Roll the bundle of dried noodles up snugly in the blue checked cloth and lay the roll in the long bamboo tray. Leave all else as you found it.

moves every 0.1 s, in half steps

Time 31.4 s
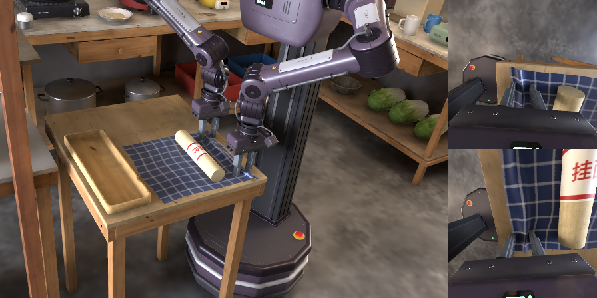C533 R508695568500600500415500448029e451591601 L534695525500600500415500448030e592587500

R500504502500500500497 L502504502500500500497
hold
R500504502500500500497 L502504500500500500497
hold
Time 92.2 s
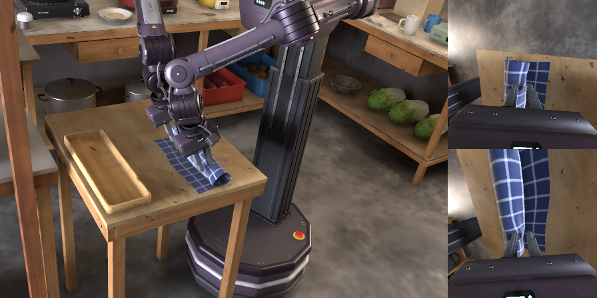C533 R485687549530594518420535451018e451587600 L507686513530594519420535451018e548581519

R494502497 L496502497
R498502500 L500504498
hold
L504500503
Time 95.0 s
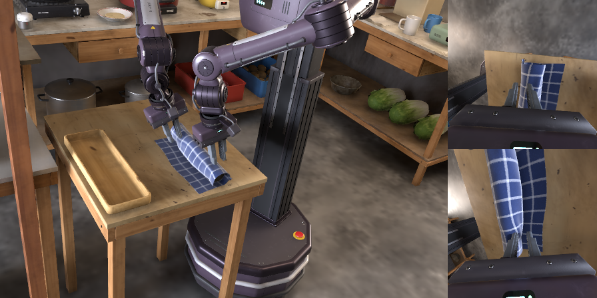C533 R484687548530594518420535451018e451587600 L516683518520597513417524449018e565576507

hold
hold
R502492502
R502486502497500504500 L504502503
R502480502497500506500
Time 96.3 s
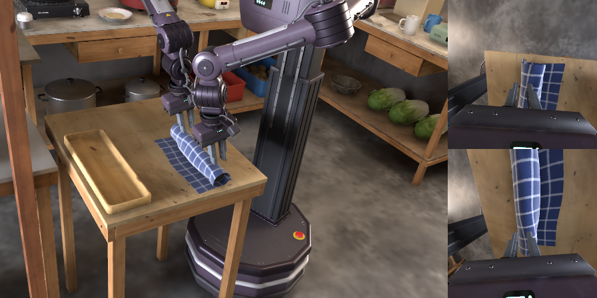C533 R493682553520597512417523449018e447585605 L516683518520597513417524449018e565576507

R513508508
hold
L502500502
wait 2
R502500502
hold
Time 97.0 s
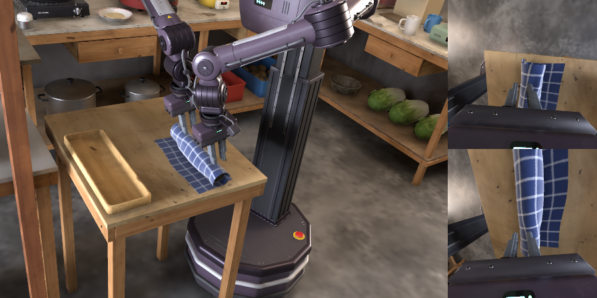C533 R494683554520597512418524449018e448586605 L516683518520597513417524449018e565576507

R502502502
hold
R502502500
hold
R502502502
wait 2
L502502500
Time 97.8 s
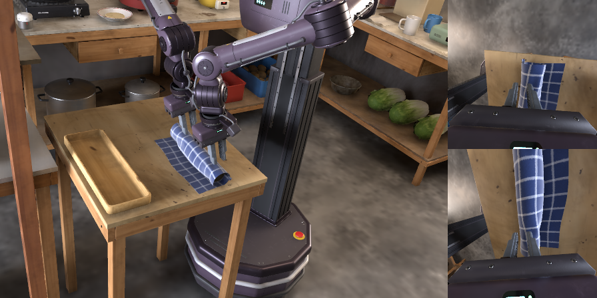C533 R494683554520597512418523449018e448586605 L516683519520597513417524449018e565576507

R498502500 L498500498
R494502497 L494502497
R492502497 L492502497
R491502494 L491502494
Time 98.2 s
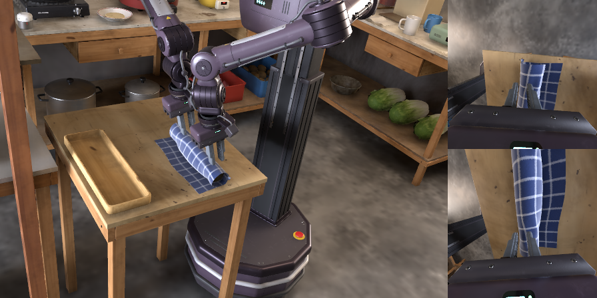C533 R493683553520597512417523449018e448586605 L515683518520597513417524449018e564576507

R489504494 L489504492
R487504494 L489504492
R487504494 L489504494
R489504494 L489504492
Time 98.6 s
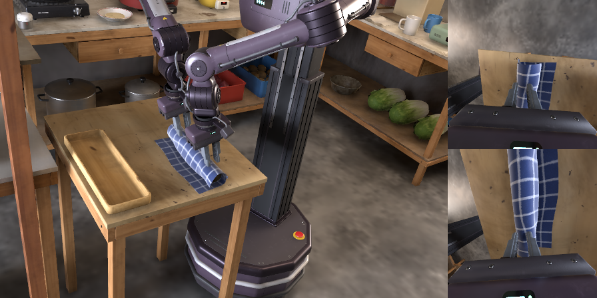C533 R489684551520597512418524449018e448586604 L511683516520597513417524449018e561577509

R489504494 L489504492
R487504494 L489504494
R487504494 L489504492
R489504494 L489504492
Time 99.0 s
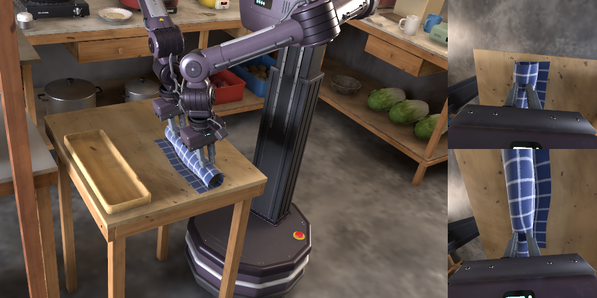C533 R486684550520597512418524449018e448586604 L508684514520597513417524449018e558578511

R489504494 L489504492
R489504494 L491504492
R487504494 L489502494
R487504492 L489504492
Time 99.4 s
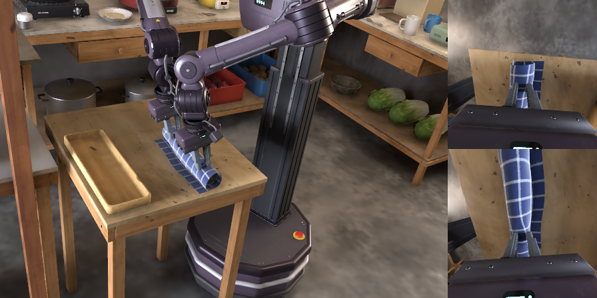C533 R483685548521597512418524449018e449586603 L505684512520597513417524449018e555579513

R487504492 L489504492
R485504491 L489504492
R485504491 L487504492
R487504492 L487504492
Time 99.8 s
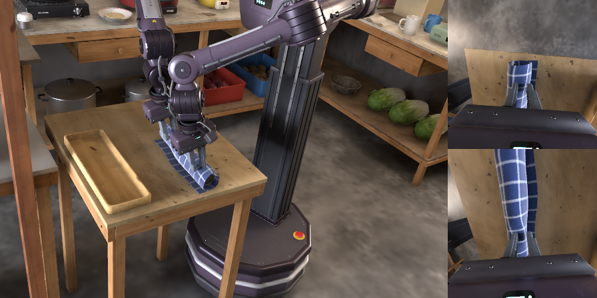C533 R480685546521597512418524449018e450585602 L502684510520597513417524449018e552580516

R487506494 L489506492
R487504494 L489504492
R487504494 L489504492
R489504494 L491504492
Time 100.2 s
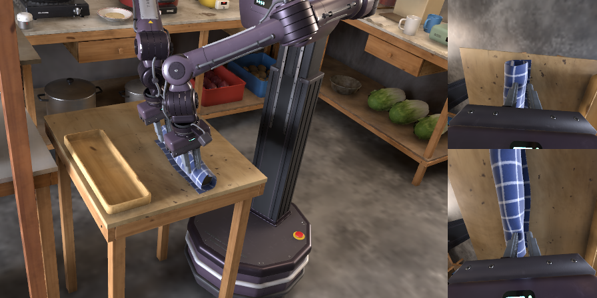C533 R477685544521597512418524449018e450585601 L499685508520597513417524449019e548581519

R489504494 L491504494
R493504495 L493504495
R494502497 L496502497
R498502500 L500502498
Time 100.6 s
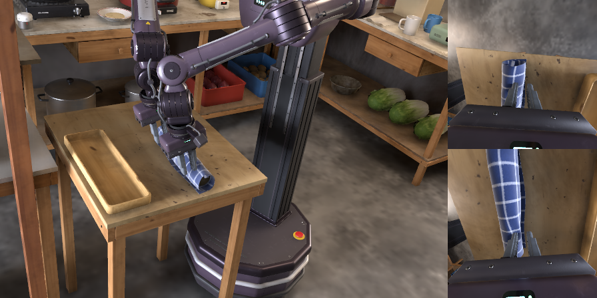C533 R475686542521597512418524449018e451586600 L497685507520597513417524449018e545583522

hold
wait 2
R502500500
hold
hold
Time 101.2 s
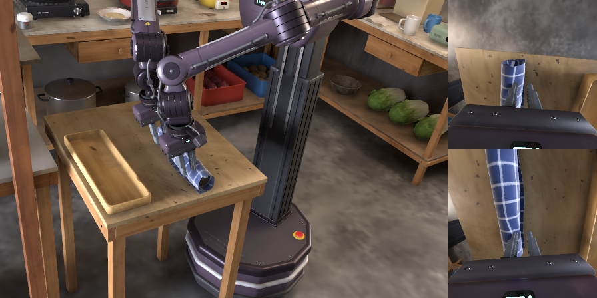C533 R474686542520597512418524449018e451586600 L496685506520597513417524449018e545583523

L504492503
L506488503498500502500
L508484501495500503500
L510480504495500505500
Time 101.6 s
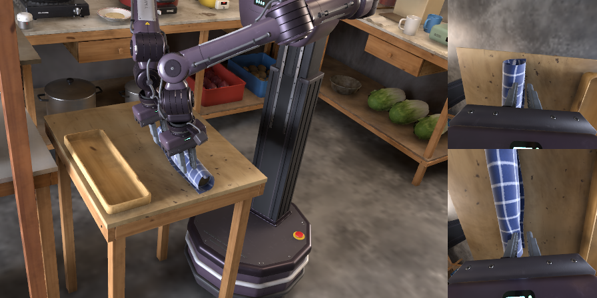C533 R474686542520597512418524449018e451586600 L496683507519597511417522449018e547581520

L517478509497500508500
L526480515494500509500
L529488517495500507500
R504500503 L529496519497500506500
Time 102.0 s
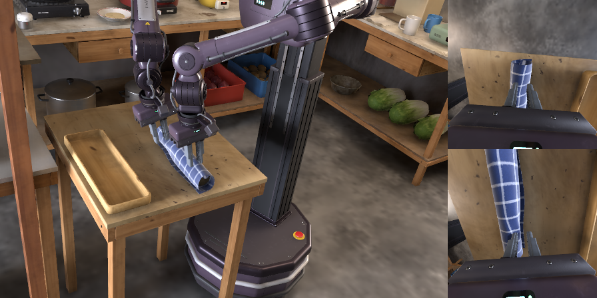C533 R474686542520597512418524449018e451586600 L501680509514599507416515448018e557576512

L526504517499500504500
L522510514
L518512511
L513510508
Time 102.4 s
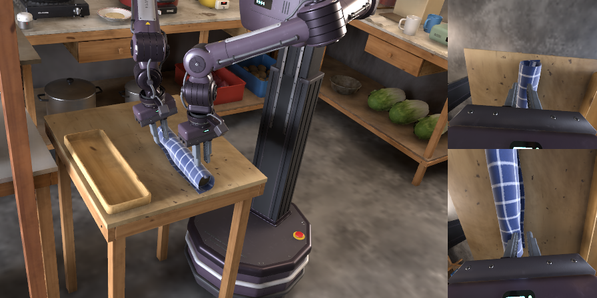C533 R474686542520597512418524449018e451586600 L505682512512599507416514448018e562576508

L508504503
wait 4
L502500502
L502502502
hold
L504502501
hold
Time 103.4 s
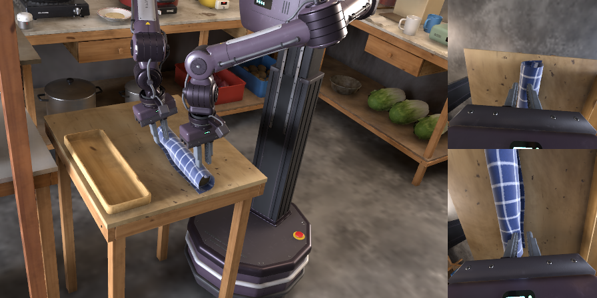C533 R474686542520597512418524449018e451586600 L506683512512599507416514448018e562577508

hold
R502494502
R502488502499502504500
R504482501499502506500
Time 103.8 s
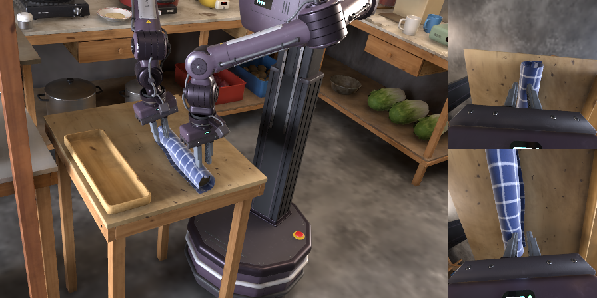C533 R474684542519597512417522449018e451585600 L506683512512599507416514448018e562577508

R508478503497500506500e496480499
R515478509495500507500e493472503
R522482514494500509500 L504500503
R528490517497500508500
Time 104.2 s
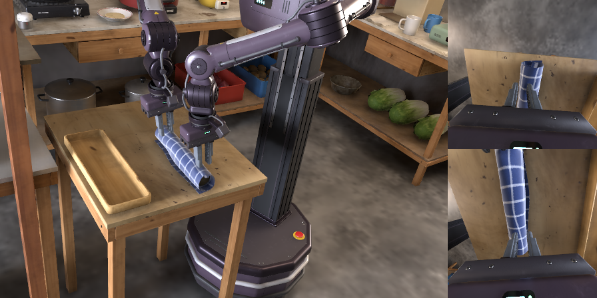C533 R478680544513599508416516448018e449580602 L506683512512599507416514448018e562577508

R529498517497500506500
R526504515
R522508512
R514510511
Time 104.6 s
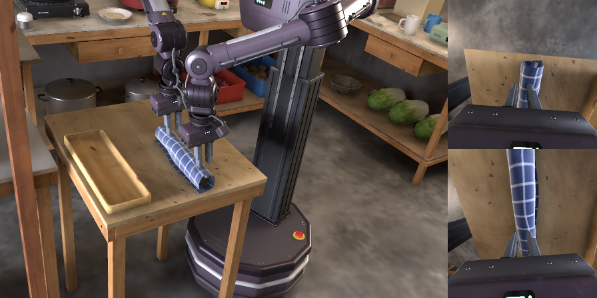C533 R482681547512599507415514448018e448581603 L506683512512599507416514448018e562577508

R511508508
R507506505
hold
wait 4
R502500502
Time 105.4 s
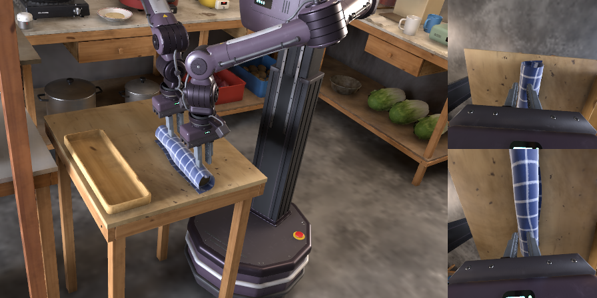C533 R484683548512599507415514448018e448582603 L506683512512599507416514448018e562577508

R502502502
hold
R502502502
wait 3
R498502500 L498502500
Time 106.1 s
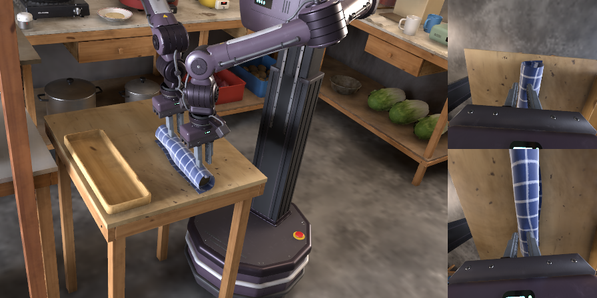C533 R484683548512599507415514448018e448582603 L506683512512599507416514448018e562577508

R496502497 L496502497
R492502497 L493502495
R490502496 L491502494
R489502494 L489502494
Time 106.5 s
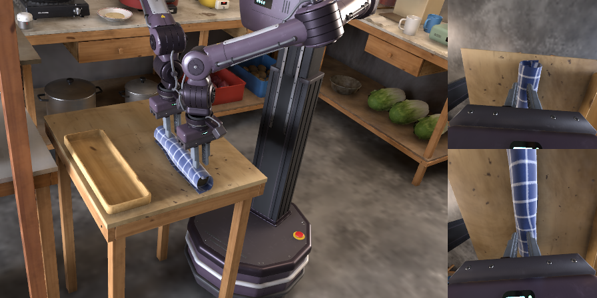C533 R482683547512599507415514448018e448582603 L504683511512599507416514448018e560577509

R487502494 L489502494
R487502494 L489502492
R487502492 L487502492
R487504492 L487502492
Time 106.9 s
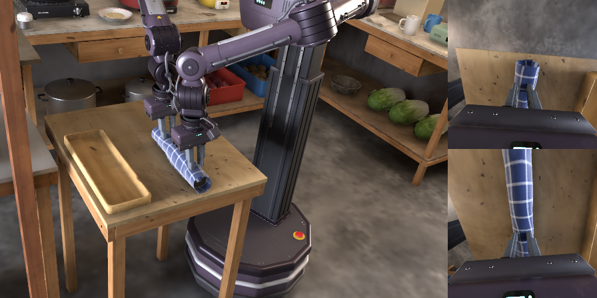C533 R478684544512599507415514448018e449582602 L500683509512599507416514448018e557578511

R487504494 L489504492
R489502494 L489504494
R487504494 L489502492
R487504492 L487502492
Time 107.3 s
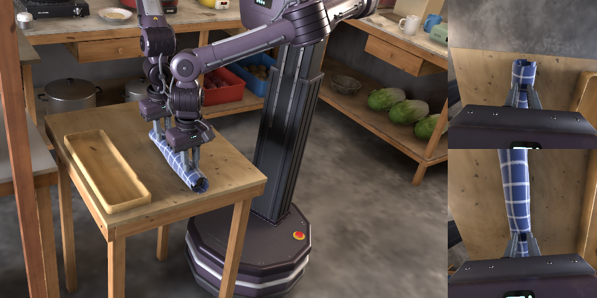C533 R475684543512599507416514448018e449582601 L497684507512599507416514448018e554579514

R487502492 L487502492
R487502494 L487502494
R487502494 L487502492
R487502492 L489502492
